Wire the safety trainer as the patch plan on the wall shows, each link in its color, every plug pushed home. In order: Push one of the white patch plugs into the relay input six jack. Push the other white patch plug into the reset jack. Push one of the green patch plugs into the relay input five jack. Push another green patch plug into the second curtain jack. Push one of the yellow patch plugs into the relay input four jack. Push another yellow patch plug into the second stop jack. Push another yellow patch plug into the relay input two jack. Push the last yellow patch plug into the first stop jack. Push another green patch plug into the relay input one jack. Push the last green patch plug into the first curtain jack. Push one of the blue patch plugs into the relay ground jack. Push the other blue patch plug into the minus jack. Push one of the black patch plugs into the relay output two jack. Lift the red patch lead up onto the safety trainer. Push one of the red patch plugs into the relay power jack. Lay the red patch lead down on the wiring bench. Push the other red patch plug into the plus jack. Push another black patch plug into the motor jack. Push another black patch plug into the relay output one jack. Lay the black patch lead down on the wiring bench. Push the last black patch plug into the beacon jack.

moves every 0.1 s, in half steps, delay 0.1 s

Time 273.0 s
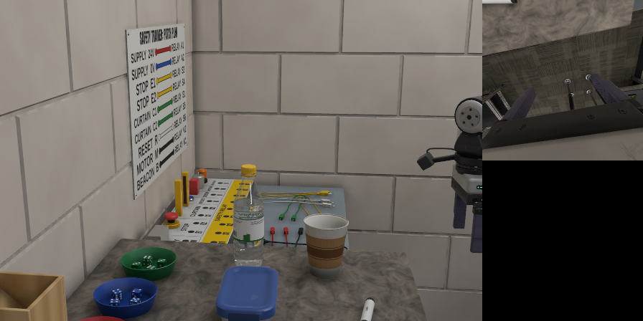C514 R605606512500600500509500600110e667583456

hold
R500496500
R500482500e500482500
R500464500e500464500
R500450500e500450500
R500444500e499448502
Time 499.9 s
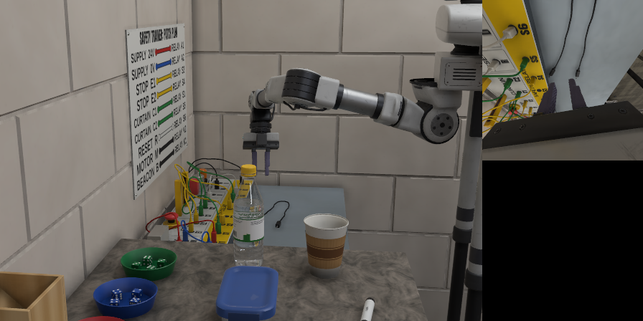C514 R517629697499591458600501500025e539552636

R562576433444536506500e496522557
R549580445458528506500e494536545
R535574457472520505500e494540536
R517558473485510503500e495534522
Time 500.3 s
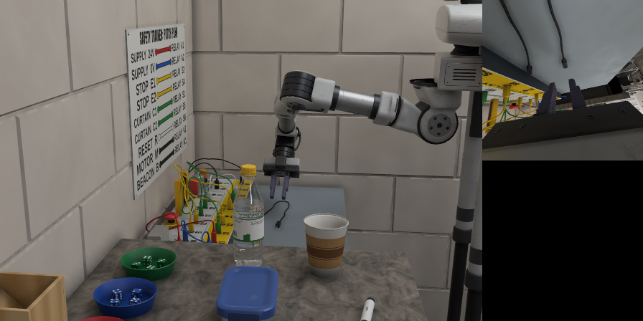C514 R528644684483570431597500477025e538555647

R507544483
R499524493
hold
R498500499500500500500
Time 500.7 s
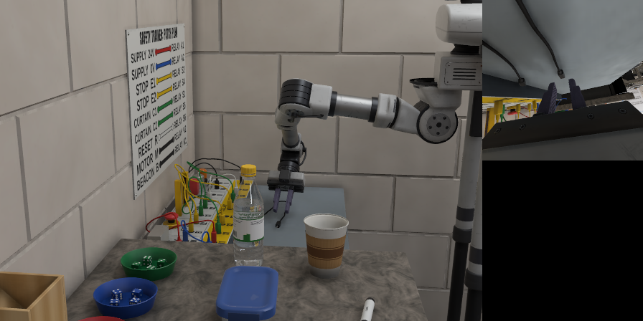C514 R529652681481567428597500474025e537561649

hold
R500500500
R499502497
R495510488500498500500
R492518477
R492526473500496500500
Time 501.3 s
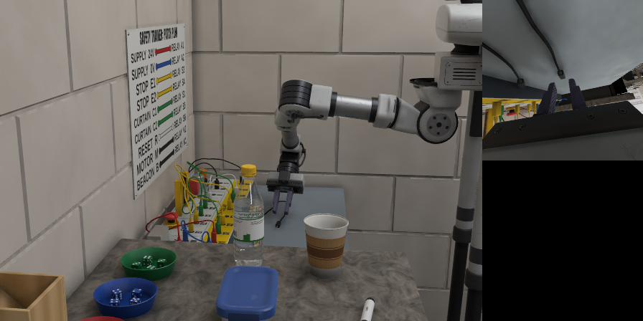C514 R529653680481567428597500475025e537561649

R494526474
R494526481
R498520487
R499514493
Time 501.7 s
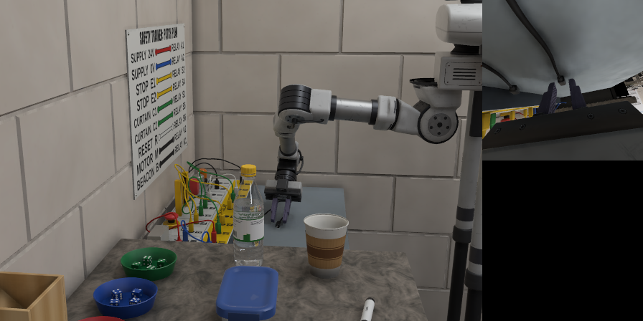C514 R527658675482567428597500476025e536564646

hold
hold
R500500500
hold
hold
R500500500500500500475
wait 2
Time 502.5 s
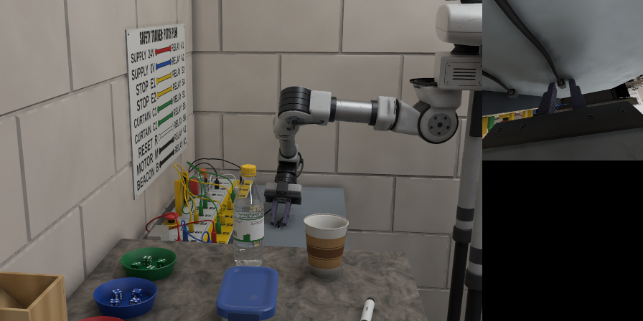C514 R527659674482567428597500476025e536565645

hold
hold
hold
R500494500
R499480502e503482504
